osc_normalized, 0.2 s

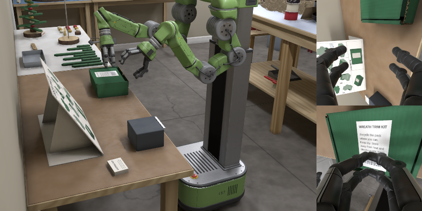R 579 -53 956, 3 44 -90, -7 -90 -44, 0, tips 19 -6 146, 18 3 146, -18 3 146, -18 -6 147. L 544 164 1003, 75 -7 -66, -65 7 -75, 84, tips 18 50 147, 18 -50 147, -18 -50 147, -18 50 147. Base. Camera 1068 1708 1574, -36 -83 -42, -92 40 1

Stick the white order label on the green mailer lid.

[-0.061, -0.042, -0.088, -0.001, 0.001, -0.035, 1.00, 0.000, 0.000, 0.000, 0.000, 0.000, 0.000, 0.000, 0.000, 0.000, 0.000, 0.000, 0.000, 0.000, 0.000, 0.000, 0.000, 0.000, 0.000, -0.33, 0.000, 0.000, 0.000, 0.000, 0.000, 0.000, 0.000, 0.000, 0.000, 0.000, 0.000, 0.000, 0.000, 0.000, 0.000]
